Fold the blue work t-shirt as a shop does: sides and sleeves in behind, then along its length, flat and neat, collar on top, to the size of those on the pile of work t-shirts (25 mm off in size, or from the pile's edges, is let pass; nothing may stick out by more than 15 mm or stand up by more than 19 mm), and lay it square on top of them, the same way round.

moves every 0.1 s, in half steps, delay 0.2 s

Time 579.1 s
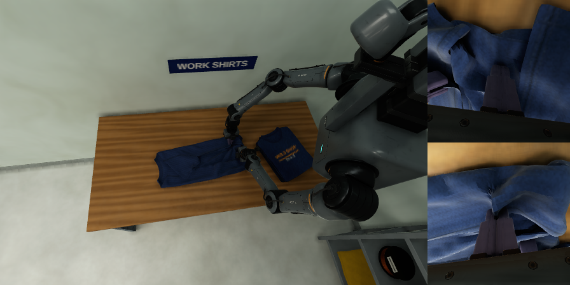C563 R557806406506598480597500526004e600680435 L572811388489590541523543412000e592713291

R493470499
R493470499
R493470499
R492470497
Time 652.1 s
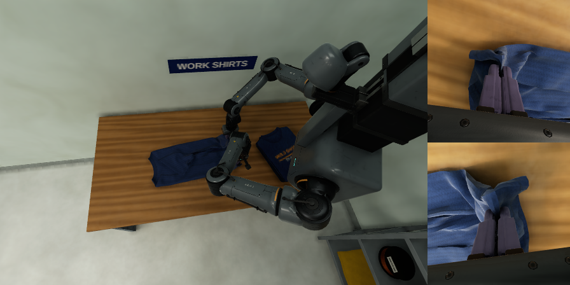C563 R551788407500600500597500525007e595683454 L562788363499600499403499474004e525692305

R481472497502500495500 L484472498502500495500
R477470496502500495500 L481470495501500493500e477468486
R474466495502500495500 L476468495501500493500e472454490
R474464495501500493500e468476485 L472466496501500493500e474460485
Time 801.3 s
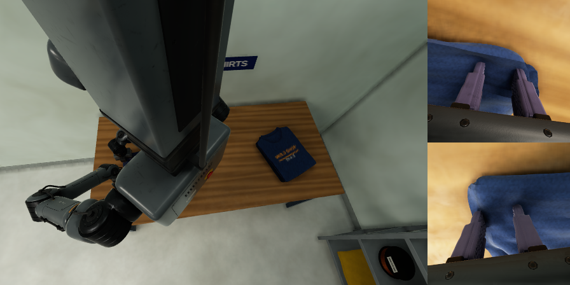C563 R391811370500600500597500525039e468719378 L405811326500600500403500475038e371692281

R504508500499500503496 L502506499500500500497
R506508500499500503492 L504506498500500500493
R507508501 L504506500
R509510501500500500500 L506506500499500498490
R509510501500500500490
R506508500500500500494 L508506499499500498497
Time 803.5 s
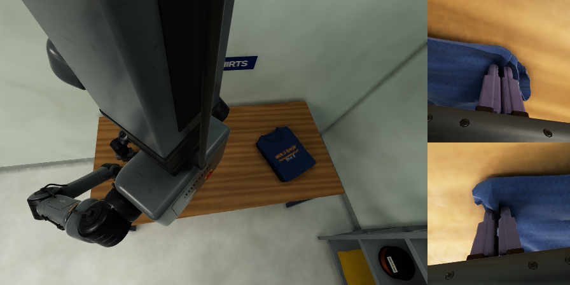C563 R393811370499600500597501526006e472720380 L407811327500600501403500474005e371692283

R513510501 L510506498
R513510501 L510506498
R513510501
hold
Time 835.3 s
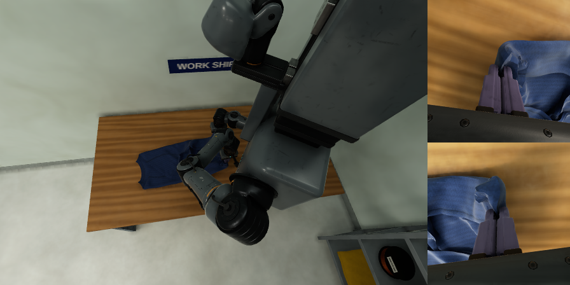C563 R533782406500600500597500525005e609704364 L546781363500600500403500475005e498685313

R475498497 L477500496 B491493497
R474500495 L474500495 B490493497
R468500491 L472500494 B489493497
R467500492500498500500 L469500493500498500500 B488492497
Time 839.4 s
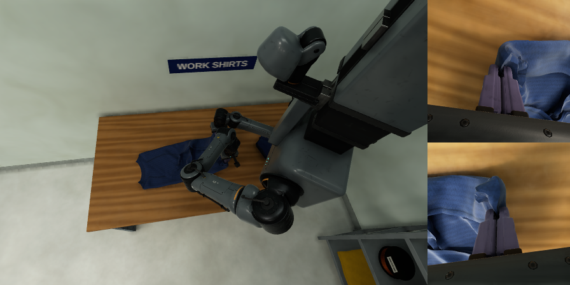C563 R533781406500600500597500525005e618730378 L546781363500600500403500475005e500694310

Re497516499 Le497510503
hold
hold
hold
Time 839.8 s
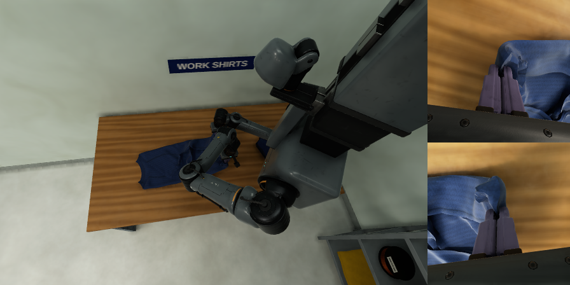C563 R533781406500600500597500525005e618734377 L546781363500600500403500475005e499696311

hold
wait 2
Re493504488
Re486502477
Re484500476
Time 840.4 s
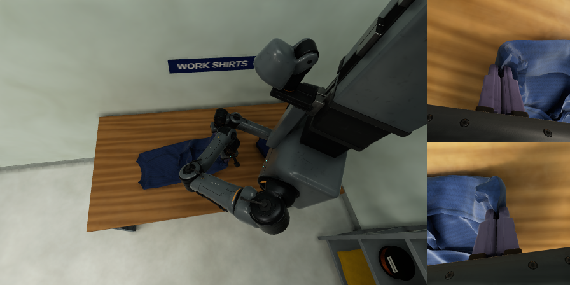C563 R533781406500600500597500525005e617734376 L546781363500600500403500475005e499696311

Re480498478
Re478498479
Re476498479
Re475498480
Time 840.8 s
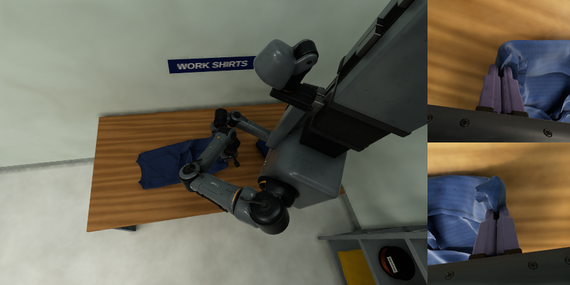C563 R533781406500600500597500525005e613734371 L546781363500600500403500475005e499696311

Re473496481
R502502499499500503500 L503502501
R504506500498500505500 L505506502e502494510
R510510503497500508500 L510510503501500502500e502490516
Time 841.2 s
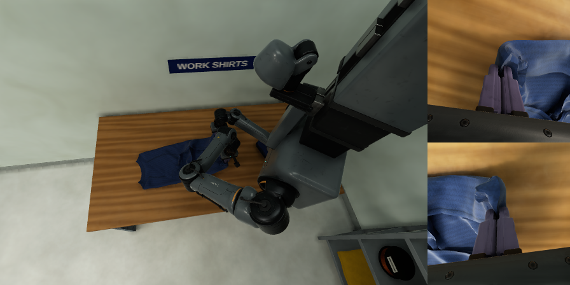C563 R532781406499600500597501525005e609733367 L546781363500600500403500475005e500696311

R510510504497500510500 L510510503499500503500e505490517
R510512503498500512500 L509510501499500503500e509500511
R510514503497500514500 L509512501e513512505
R512514504495500515500 L512514502499500503500e514516503
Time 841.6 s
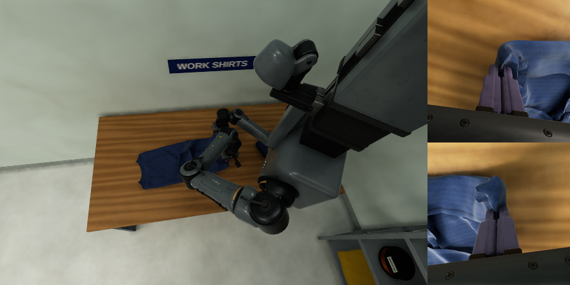C563 R534784407493600498597507525005e613733366 L548783364499600499403498475005e501695314

R512514502495500515500 L510514503
R510516504498500516500 L510516503499500503500
R512516504498500516500e523498497 L510516504500500504500
R515516505496500517500e518498497 L515516505
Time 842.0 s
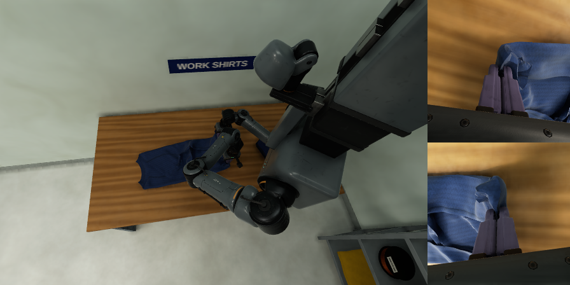C563 R537787407482598495595518524005e617732362 L550787364497600499403497475005e504698315

R515516505496500517500e520496496 L512518502499500503500
R512518502496500517500e526496500 L509518501500500504500
R512518504496500517500e532496509 L510516503
R512518504494500518500e535496512 L512518504499500503500
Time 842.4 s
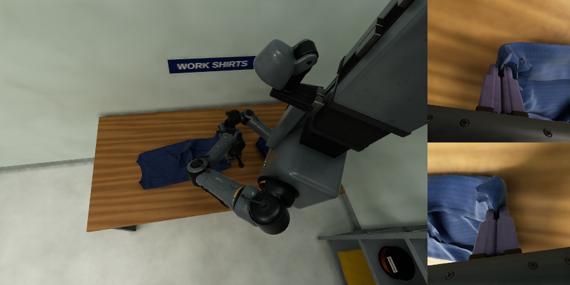C563 R540790408470595492592531524005e623732362 L553790365494600498403494475005e508700318

R514516503494500518500e538496513 L510518503500500504500
R515516505497500519500 L510518503500500504500
R512516504497500519500 L509518501500500504500
R510516503495500519500 L510516503500500504500
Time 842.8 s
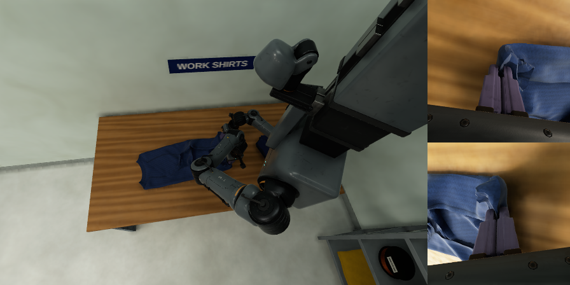C563 R543794409458590489587543523005e630731364 L555794365491600498404491475005e511701319

R512516502494500518500 L508516503500500504500
R510514504496500517500 L508516503499500503500
R510514503496500517500 L507516501497500503500
R510514503495500515500 L506516500
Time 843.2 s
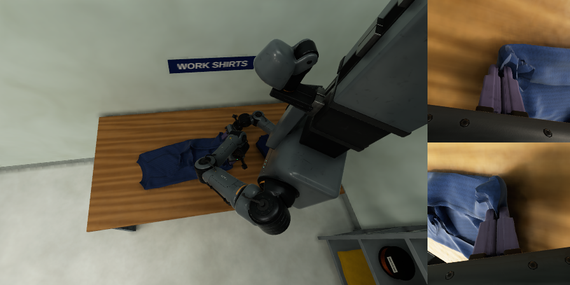C563 R545798410447583486581555521005e634730364 L557798366488599497404488475005e515703321

R510512503497500514500 L507514501500500504500
R507512501497500514500 L503512503
R509512501496500512500 L505512502499500503500
R507508501498500512500 L502512499499500503500
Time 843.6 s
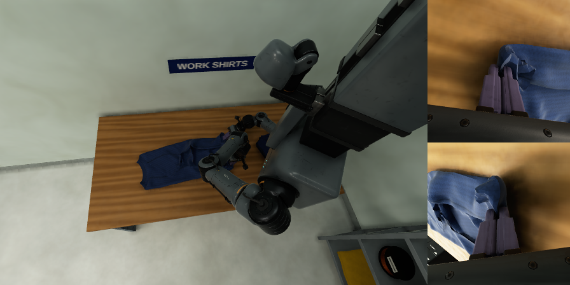C563 R547801410438576484574565519005e636729365 L558801366485599496404485475005e519704323

R505506502497500510500 L504510500
R503506501499500507500 L503506501501500502500
R501502502
hold
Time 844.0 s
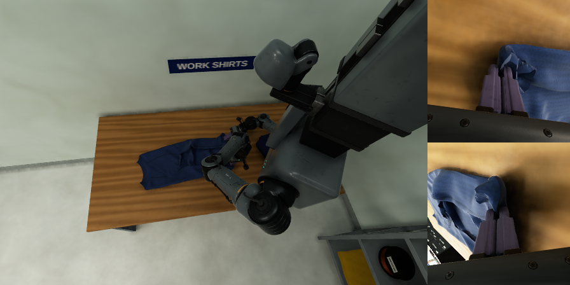C563 R548803410432571482569570518005e637729366 L559804366484599496405483475005e521705324

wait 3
R500500500500500500514 L500500500500500500504
R500500500500500500504
R500500500500500500510 L500500500500500500510
hold
hold
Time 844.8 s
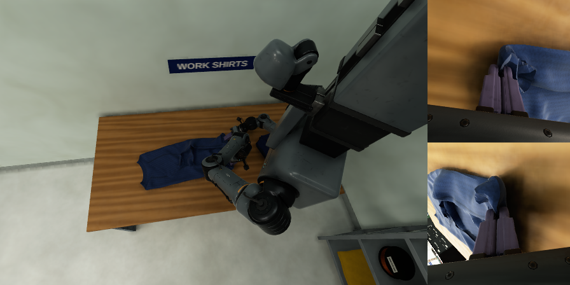C563 R548803411432571482568571518005e637729366 L559804366483598496405483475005e521705324

hold
hold
hold
R500500500500500500508 L500500500500500500508
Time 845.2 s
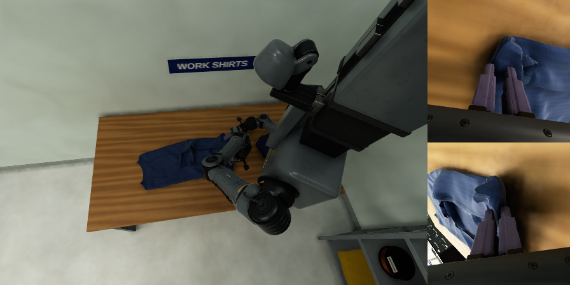C563 R548803411431571482568571518015e637729366 L559804367483598496405483475015e521705324

hold
hold
hold
R500500500500500500508 L500500500500500500508
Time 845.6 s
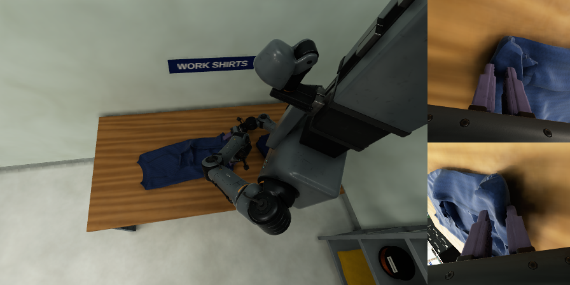C563 R548803411431571482568571518023e637729366 L559804367483598496405483475019e521705324

hold
R500500500500500500507 L500500500500500500507
hold
R500500500500500500508 L500500500500500500508
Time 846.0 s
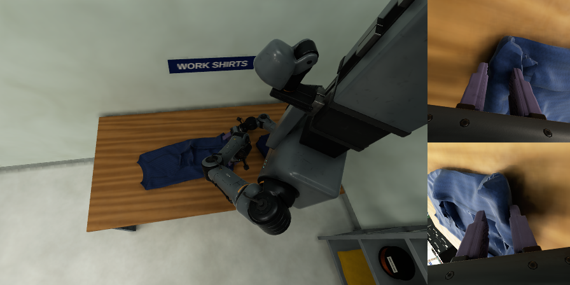C563 R548803411431571482568571518037e637729366 L559804367483598496405483475037e521705324

hold
R500500500500500500508 L500500500500500500507
hold
hold
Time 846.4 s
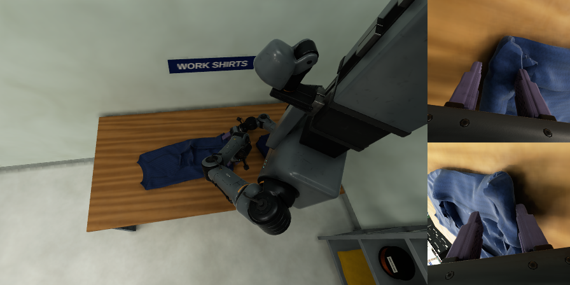C563 R548803411431571482568571518053e637729366 L559804367483598496405483475052e521705324

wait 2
R505494502 L503482501
R510490503499500498500 L504464500
R512486504501500497500 L504456500
R514486503501500497500 L503456501e492482512
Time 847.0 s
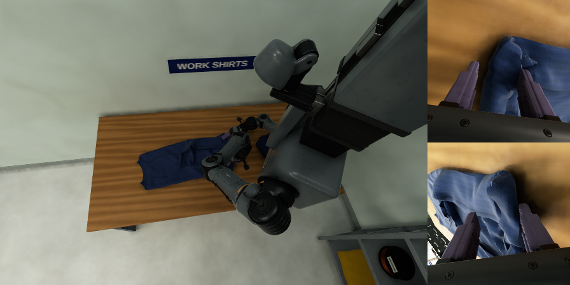C563 R549802411432571482568571518054e638729366 L559801367483599496405483475053e520704324

R514486503500500496500e504498494 L503460501e491472519
R513484505 L501468502499502498500e488468522
R510484503501500497500 L496474500498508496500e482470514
R512484502500500496500 L491478499498512496505e477472507
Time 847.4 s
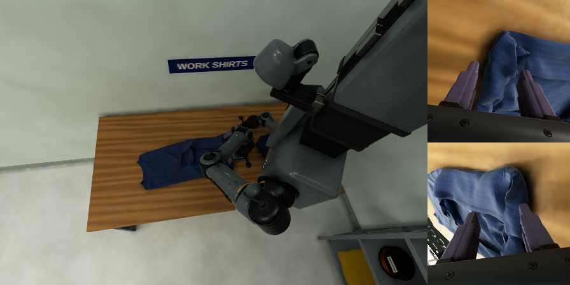C563 R552799412434573483570569518054e639729365 L560792367483599496405483475053e518699327

R512482502 L482482499500512496500e471468503
R512484504501500497500 L473482498500514494503e463460500
R510484503500500496500 L464480495500514494500e458464491
R507484501500500496500 L459482495500516494500
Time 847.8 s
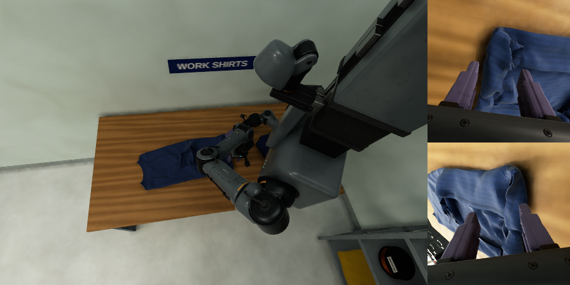C563 R555795412435574483572567519054e641728365 L557787367486599497402486484053e511691328

R503482503502500495500 L453484496500516494500
R503484501501500493503 L444484495500516494504
R499486498503500490500 L437486493500516494500
R497484499502500488495e511498517 L435488494500516494506
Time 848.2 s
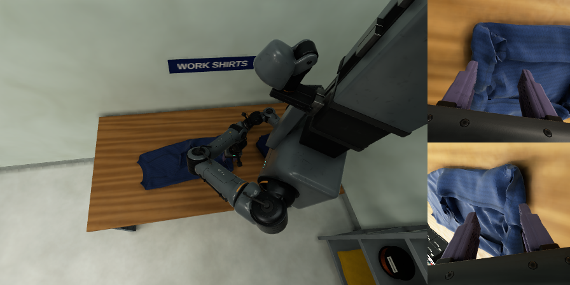C563 R556791413438577484575564519054e643728365 L547783366491600498401491496056e501686322

R495484498502500488500e515498526 L435490494501516493500
R496484500504498488488e511500528 L435492494501518493500
R492484497503498486500e505502528 L436494492500518494500
R490484497503500486496e502502532 L439496495500518494504
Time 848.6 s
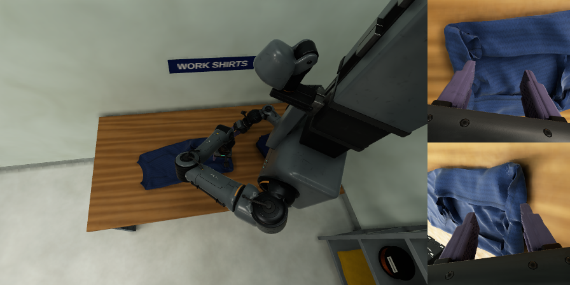C563 R556788413445582486580557521046e645727369 L533781364496600500400496509062e491680313

R488484498504500488500e499504535 L443498498500520496500
R488484496504500488495e496506538 L446500496499524498500
R486486497503500486500e490506545 L447502498499526498500
R486488497503500486495e485506547 L446502500500526500504
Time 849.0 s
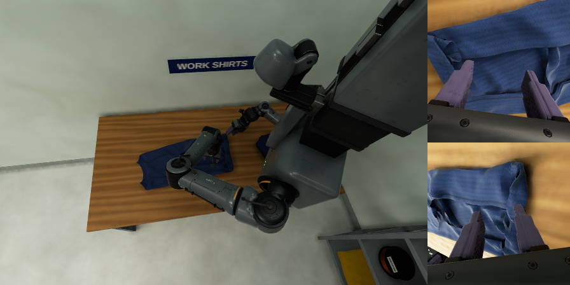C563 R553784412454588488585548522036e645728377 L520780363499600500403500524066e486676307

R485490495503500486500e480508547 L446502500500526500500
R485492495503500486497e476508553 L446504500500526500500
R483494496504500488500e479502565 L447504502500526500500
R486498497504500488496e482496579 L447504502500526500504
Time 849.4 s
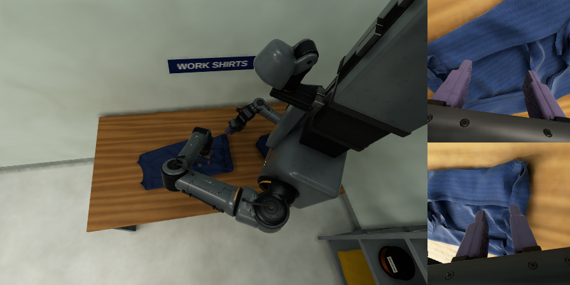C563 R550782411464593490590538523028e641730387 L508781363500600499410500543070e484672305

R486500497502498488500e483488591 L450506503500526500500
R487500495502498488497e481480596 L450506503500526500500
R485500495503500490500e476476594 L450506505500526500500
R485502495501500491496e470474590 L450506503500524500504
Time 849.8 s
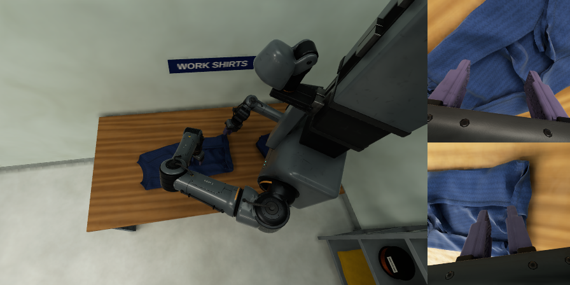C563 R547781410472596493593529525021e637727406 L497782363500600499420500560074e483669305

R486504493501500491500e461472583 L454508504502524499500
R487504495503500490497e454470577 L454508504501524502500
R484504493501500491500e450470568 L456510503501524502500
R485504495501500491497e448470558 L458508504500524500503
